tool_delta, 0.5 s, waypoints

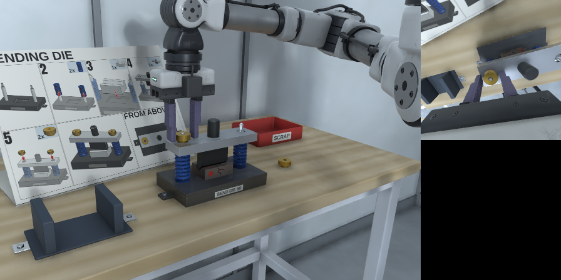R -47 215 707, 0 100 0, 85 0 53, 38. Base. Camera 1061, 1 31 95, 100 -2 0

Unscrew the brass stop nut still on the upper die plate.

R500500500500500627500
